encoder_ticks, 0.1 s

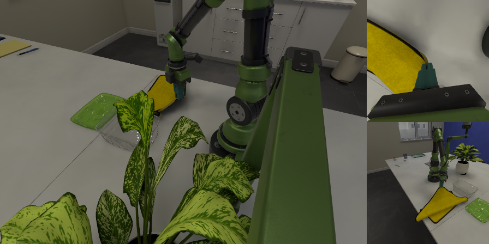R joints 30 7 7 130 -17 53 -97, 261 -116 95, -5 0 -100, -88 47 4, 3. Camera 12 426 548, 27 -64 -71, -92 -39 0
2388,2123,2129,3533,1858,2651,946,3

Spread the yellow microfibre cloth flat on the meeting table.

2355,2128,2135,3591,1868,2627,1105,4
